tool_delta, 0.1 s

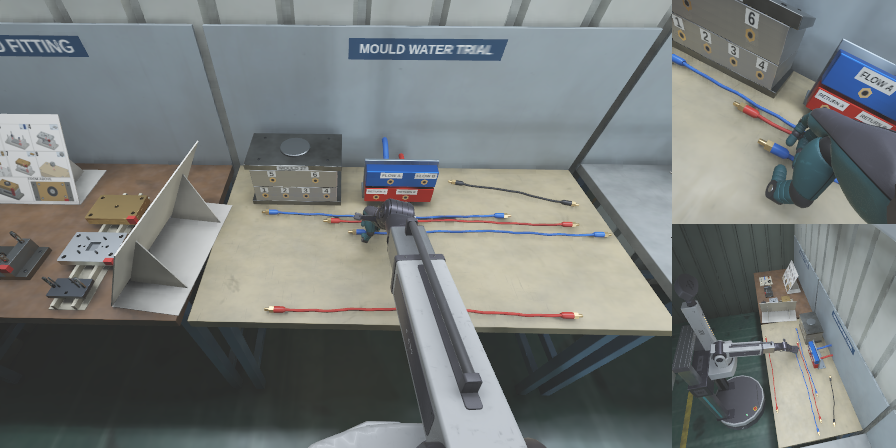R 85 791 668, -28 96 -4, 2 5 100, 14, tips 17 25 104, 17 71 105, 6 36 87, -9 32 78, -19 32 70. Base. Camera 822, 0 75 66, 100 0 0

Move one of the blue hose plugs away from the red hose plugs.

R496517512500499499501t500500500i500500500m500500500r500500500l501501500 B500500500
